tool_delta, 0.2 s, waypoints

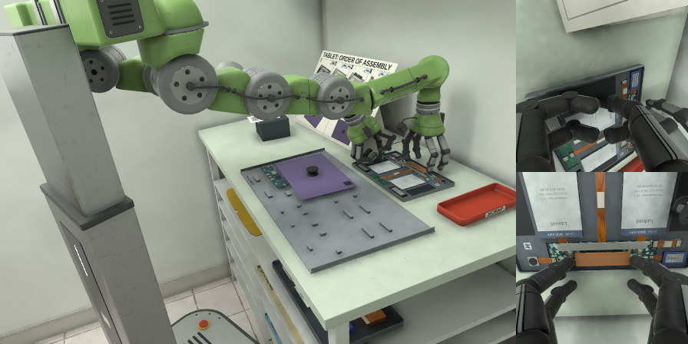R 417 517 983, 1 100 0, -32 0 95, 72, tips 18 -44 147, 18 44 147, -18 44 147, -18 -44 147. L 308 521 1040, 46 89 3, 87 -46 18, 0, tips 0 0 146, 18 -11 108, -18 -11 108, -18 11 108. Base. Camera 540, -6 45 89, 99 12 0

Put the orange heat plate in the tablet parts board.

R499500501500500500499t500500500i500500500m500500500r500500500 L500495504501500500500t500500501i500500500m500500500r500500501 B500500500
